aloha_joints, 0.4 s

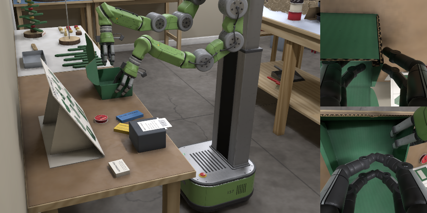R joints -9 31 52 30 67 -130 -25, 648 -21 976, 8 34 -94, 3 94 34, 0, tips 19 -1 145, 18 7 147, -18 7 147, -18 -2 145. L joints -11 -2 47 70 25 -100 -52, 638 120 879, 53 1 -85, 3 100 2, 30, tips 18 23 147, 18 -23 146, -18 -23 146, -18 23 146. Torso joints 675. Base. Camera 1093 1733 1574, -35 -84 -42, -92 38 1
[-0.185, -0.041, 0.815, 1.230, 0.430, -1.741, -0.903, 0.24, 0.018, 0.023, 0.147, 0.018, -0.023, 0.146, -0.018, -0.023, 0.146, -0.018, 0.023, 0.146, -0.165, 0.535, 0.901, 0.530, 1.162, -2.275, -0.434, 0.00, 0.019, -0.001, 0.145, 0.018, 0.007, 0.147, -0.018, 0.007, 0.147, -0.018, -0.002, 0.145, 0.675, 0.000, 0.000, 0.000]

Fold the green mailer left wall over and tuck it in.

[-0.184, -0.031, 0.892, 1.228, 0.495, -1.860, -0.853, 0.18, 0.018, 0.019, 0.146, 0.018, -0.017, 0.146, -0.018, -0.017, 0.145, -0.018, 0.018, 0.145, -0.165, 0.534, 0.901, 0.531, 1.162, -2.274, -0.434, 0.00, 0.019, 0.025, 0.126, 0.018, -0.036, 0.114, -0.018, -0.037, 0.113, -0.018, 0.037, 0.114, 0.675, 0.000, 0.000, 0.000]
